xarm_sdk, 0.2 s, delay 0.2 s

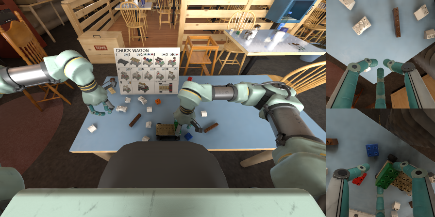R 375 -94 785, 0 1 -100, -1 100 1, 63, tips 0 -37 147, 36 19 147, -36 19 147. L 420 280 861, 0 0 -100, -23 -97 0, 16, tips 0 16 146, 14 -8 146, -13 -8 147. Base. Head 0 52. Camera 101 1 1288, 62 0 -79, 0 -100 0
right.set_servo_cartesian([374.7, -93.5, 784.8, 179.2, -0.1, -179.4])
right.set_gripper_position(380)
right.move_thumb(0.0, -37.0, 146.9)
right.move_index(36.2, 19.5, 146.9)
right.move_middle(-36.4, 19.1, 146.9)
left.set_servo_cartesian([420.0, 279.6, 860.7, 179.9, 0.2, -13.2])
left.set_gripper_position(94)
left.move_thumb(0.0, 15.7, 146.5)
left.move_index(13.9, -8.3, 146.3)
left.move_middle(-13.3, -8.2, 146.8)
base.move(0.0, 0.0, 0.0)
head.move(0.0, 51.6)

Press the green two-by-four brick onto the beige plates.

right.set_servo_cartesian([374.7, -92.4, 782.3, 178.4, -0.2, -179.4])
right.set_gripper_position(289)
right.move_thumb(0.0, -37.0, 147.0)
right.move_index(-8.9, 14.5, 128.8)
right.move_middle(8.6, 14.1, 128.9)
left.set_servo_cartesian([420.0, 279.8, 860.7, 179.9, 0.2, -13.2])
left.set_gripper_position(95)
left.move_thumb(0.0, 16.2, 146.3)
left.move_index(13.9, -8.4, 146.2)
left.move_middle(-13.2, -8.2, 146.8)
base.move(-0.2, 0.0, 0.0)
head.move(0.1, 51.6)
